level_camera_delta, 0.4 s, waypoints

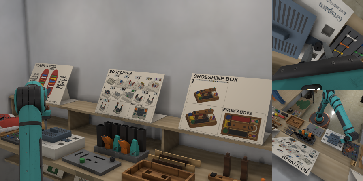R -578 595 1766, 0 100 0, -99 0 -13, 36. Camera 1461, 0 19 98, 100 0 0

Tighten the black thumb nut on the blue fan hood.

R500500501500388500500
